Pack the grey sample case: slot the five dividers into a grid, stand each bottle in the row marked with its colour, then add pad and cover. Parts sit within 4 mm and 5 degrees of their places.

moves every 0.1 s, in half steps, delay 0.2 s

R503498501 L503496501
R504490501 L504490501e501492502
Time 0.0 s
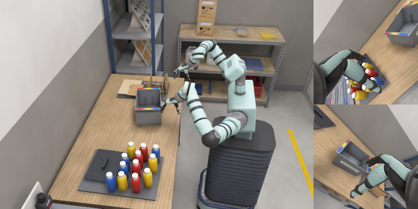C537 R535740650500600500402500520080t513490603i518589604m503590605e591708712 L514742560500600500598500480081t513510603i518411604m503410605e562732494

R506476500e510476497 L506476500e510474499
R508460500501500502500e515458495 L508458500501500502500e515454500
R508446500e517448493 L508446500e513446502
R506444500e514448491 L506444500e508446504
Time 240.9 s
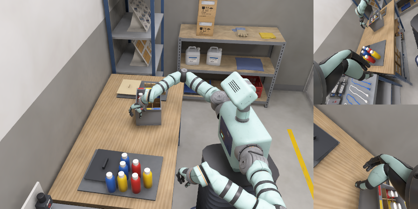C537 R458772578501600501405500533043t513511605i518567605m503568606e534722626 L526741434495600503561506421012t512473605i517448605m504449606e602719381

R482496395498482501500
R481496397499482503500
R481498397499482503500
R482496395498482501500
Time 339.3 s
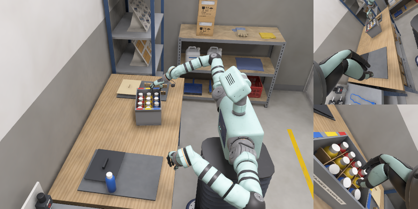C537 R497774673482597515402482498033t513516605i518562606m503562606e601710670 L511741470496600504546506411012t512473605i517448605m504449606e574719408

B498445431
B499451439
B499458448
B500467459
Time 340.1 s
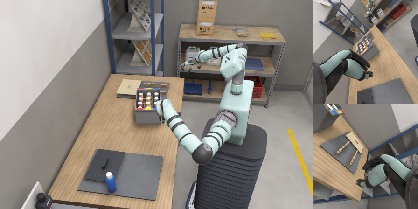C537 R553775738487597520406482529033t513516605i518562606m503562606e646710699 L502740540497600505516505401012t512473605i517448605m504449606e544719455

hold
hold
hold
hold
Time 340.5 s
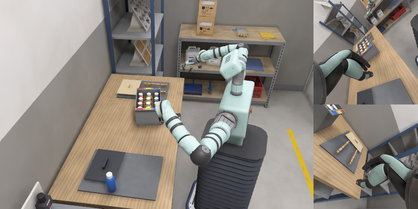C537 R552773735487597521406482529033t513516605i518562606m503562606e645710699 L502741537498600506516506401012t512473605i517448605m504449606e544719455

hold
hold
L489498485499492498500
L474498477499482498500
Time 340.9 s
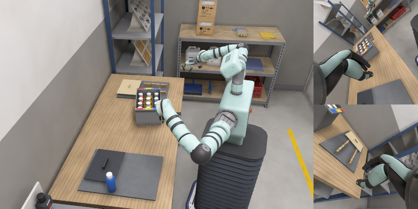C537 R553774737487597520406482529033t513516605i518562606m503562606e645710699 L502741539497600505516506401012t512473605i517448605m504449606e544719455

L461498470501472496500
L453498462501466496500
L449498457499464496500e500504500
L447496456499462496500e496504501
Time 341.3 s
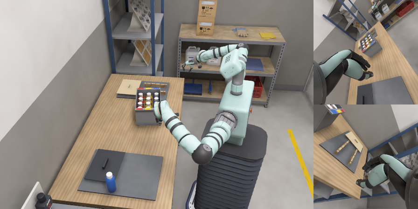C537 R552774736487597520406482529033t513516605i518562606m503562606e645710699 L495741533499600505531505405012t512473605i518448605m504449606e546717454

L445498456499462496500e499494503
L447498456499462496500
L447498458499462496500
L447496458499462496500
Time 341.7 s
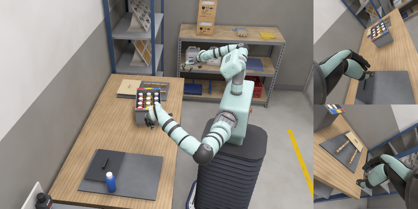C537 R552774736487597520406482529033t513516605i518562606m503562606e645710699 L481741523502600505559503420012t512473605i518448605m504449606e546717455

L447496458499462496500
L445498458498462494500
L445498458498462494500
L445498458499462496500
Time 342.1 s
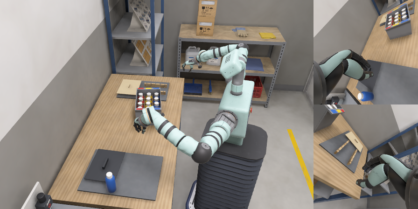C537 R553774736487597520406482529033t513516605i518562606m503562606e645710699 L469741514506600506580499440012t512473605i518448605m504449606e542719456

L447496458499462496500
L447496458499462496500
L447498458497462497500
L447500458497462497500
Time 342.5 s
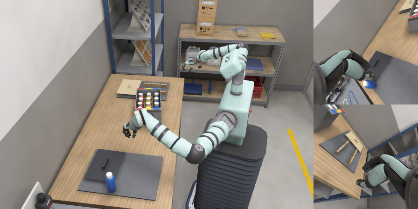C537 R552774736487597520406482529033t513516605i518562606m503562606e645710699 L459741506508599508592495461012t512473605i518448605m504449606e535722460

L447502458499462496500
L445508458499462496500
L445518458497462497500
L447528458497462497500t501502500i500498500m500498500
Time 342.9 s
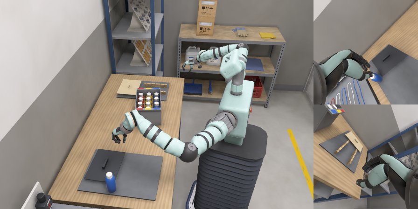C537 R552774736487597520406482529033t513516605i518562606m503562606e645710699 L447742497510599510599491488012t512473605i518448605m504449606e528725466

L448546460497464497500t501507500i500493500m500492500
L451566463497466497500t500513500i500487500m500487500
L461584470497472499500t500514500i500486500m500486500
L475596479497480499500
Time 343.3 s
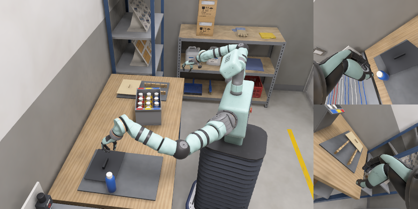C537 R552774736487597520406482529033t513516605i518562606m503562606e645710699 L433753487512599512597486519025t513479605i518442605m503441606e520729473

L488602489
L496600495499496503500i500499500
L502578499
L504552499
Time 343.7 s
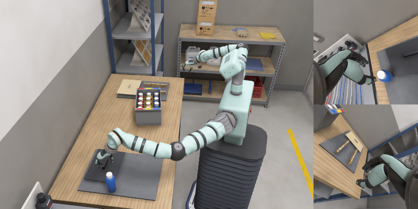C537 R552774736487597520406482529033t513516605i518562606m503562606e645710699 L429772484512599512595485528044t513488605i518432605m503432606e520738474

L503526501500500500500
hold
hold
hold
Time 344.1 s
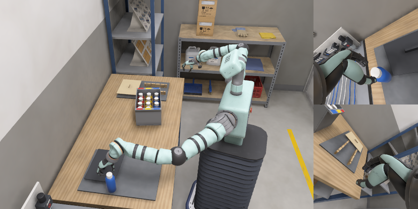C537 R552774736487597520406482529033t513516605i518562606m503562606e645710699 L429782484511599512595486528044t513489605i518433605m503432606e520741474

hold
hold
L502496499
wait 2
L503508501
L503522501
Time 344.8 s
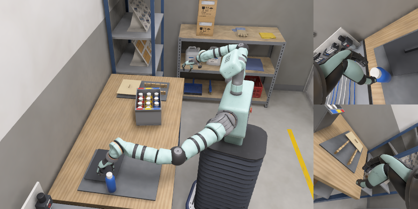C537 R552774736487597520406482529033t513516605i518562606m503562606e645710699 L429782484511599512595486528044t513489605i518433605m503432606e520741474

L502528499
L504530499
L504530499
L503524501
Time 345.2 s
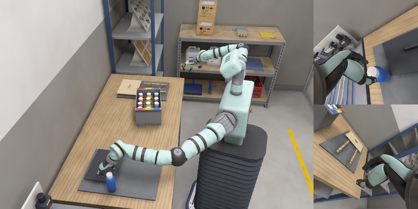C537 R552774736487597520406482529033t513516605i518562606m503562606e645710699 L429788484511599512595486528044t513489605i518433605m503432606e520744474

L503512501
hold
hold
Lt500497500i500503500m500503500
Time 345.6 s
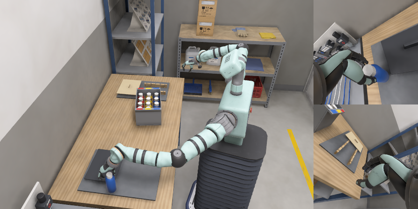C537 R552774736487597520406482529033t513516605i518562606m503562606e645710699 L429792485511599512595486528044t513489605i518433605m503432606e520746474

Lt500494500i500505500m500506500
Li500505500
Lt500495500i500505500m500506500
Lt500501500i500505500m500506500
Li500506500m500506500
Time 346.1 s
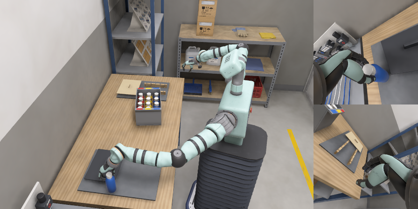C537 R552774736487597520406482529033t513516605i518562606m503562606e645710699 L429792485511599512595486528032t513484605i518439605m504439606e520746474

Li500506500m500506500
Li500506500m500506500
Li500506500m500506500
Li500501499m500506499
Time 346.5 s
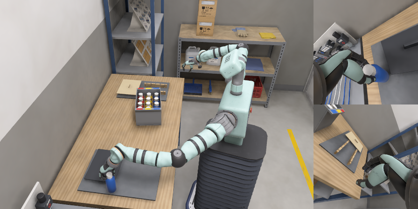C537 R552774736487597520406482529033t513516605i518562606m503562606e645710699 L429792485511599512595486528029t513487605i518445606m503446606e520746474

Lm500507499
Lm500505499
Lt500489498i500505499m500502498
Lt500482497i500509498m500504498
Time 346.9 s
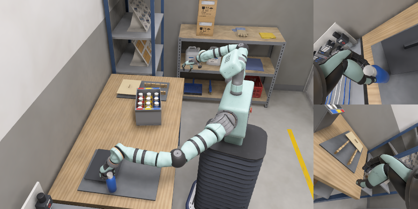C537 R552774736487597520406482529033t513516605i518562606m503562606e645710699 L429792484511599512595486528029t513489605i518446605m503449606e520746474

Lt501479495i500512497m500506497
Lt501481496
Lm501507497
hold
hold
